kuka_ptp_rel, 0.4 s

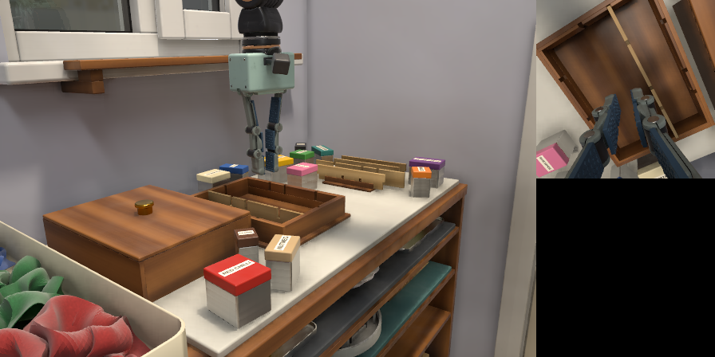R joints -11 41 -2 80 1 59 23, 599 98 900, 0 0 -100, 24 97 0, 17. Torso joints 305. Camera 112 670 1080, 62 -74 -27, -77 -64 -3

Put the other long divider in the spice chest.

PTP_REL {A1 2.39, A2 -1.53, A3 -7.03, A4 2.03, A5 7.01, A6 1.14, A7 21.51}
